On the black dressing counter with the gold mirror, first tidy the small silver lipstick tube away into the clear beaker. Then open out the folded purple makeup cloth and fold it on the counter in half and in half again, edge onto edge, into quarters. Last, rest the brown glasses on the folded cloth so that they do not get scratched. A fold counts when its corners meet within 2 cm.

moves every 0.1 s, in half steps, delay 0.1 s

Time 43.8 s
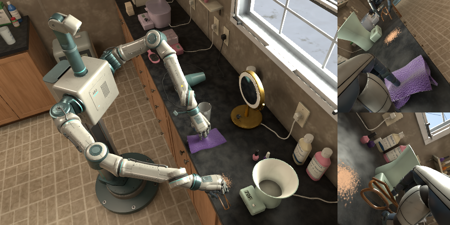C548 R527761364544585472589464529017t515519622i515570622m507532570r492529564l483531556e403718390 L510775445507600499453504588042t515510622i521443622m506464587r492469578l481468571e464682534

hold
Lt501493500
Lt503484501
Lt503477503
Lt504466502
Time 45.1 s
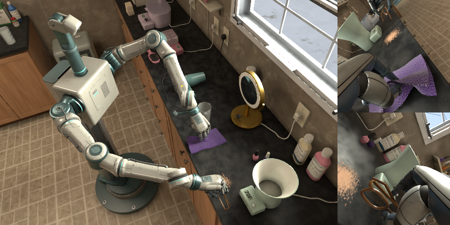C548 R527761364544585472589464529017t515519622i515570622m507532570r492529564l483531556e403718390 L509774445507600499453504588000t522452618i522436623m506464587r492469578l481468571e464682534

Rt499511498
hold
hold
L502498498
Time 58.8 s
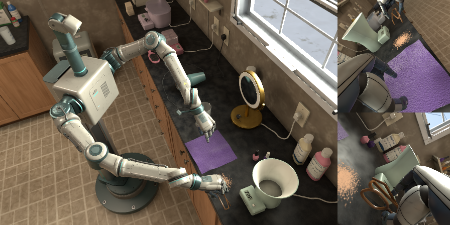C548 R527761364544585472589464529017t515519622i515569622m507532570r492529564l483531556e403718390 L515765440507600502449502586034t518493623i523424624m506464587r492469578l481468571e463681530

Lt497516499i499509500
Lt498512499i499507500
Li499507500
Li499510498
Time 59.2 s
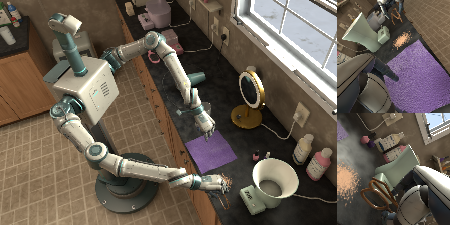C548 R527761364544585472589464529017t515519622i515569622m507532570r492529564l483531556e403718390 L515765440507600502449502586045t515508623i522432623m506464587r492469578l481468571e463681530

Li499509498
Li500507499
Li500504500
L500502500
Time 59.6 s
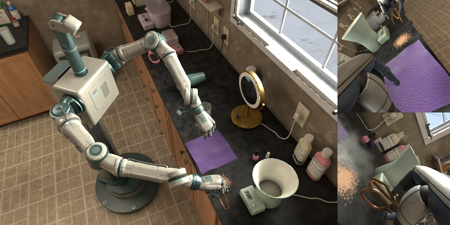C548 R527761364544585472589464529017t515519622i515569622m507532570r492529564l483531556e403718390 L515765440507600502449502586042t515509622i521442622m506464587r492469578l481468571e463681530

L500522502i501500500
L501548504i500499500
L502554502500502500500
L504546503
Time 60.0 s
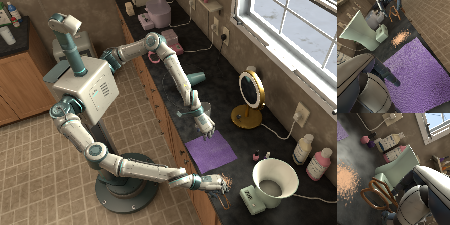C548 R527761364544585472589464529017t515519622i515569622m507532570r492529564l483531556e403718390 L515772440507600502449502586041t515509622i521443622m506464587r492469578l481468571e464684528

L502534502
L500526500i500501500
L500516500
Li500500501
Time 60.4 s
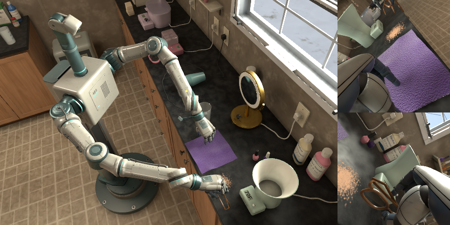C548 R527761364544585472589464529017t515519622i515569622m507532570r492529564l483531556e403718390 L515779440507600502449502586041t515509622i521443622m506464587r492469578l481468571e464687526

hold
hold
Lt502490500
Lt502485501
Lt503473503
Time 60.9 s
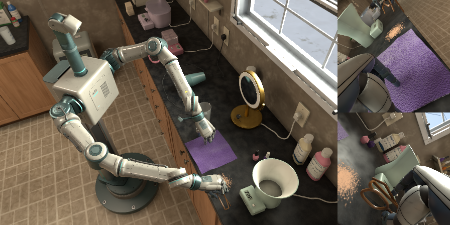C548 R527761364544585472589464529017t515519622i515569622m507532570r492529564l483531556e403718390 L515778440507600502449502586034t516502623i521443622m506464587r492469578l481468571e464687526

Lt504466501
Lt504463498
Lt503462494
Lt503462487
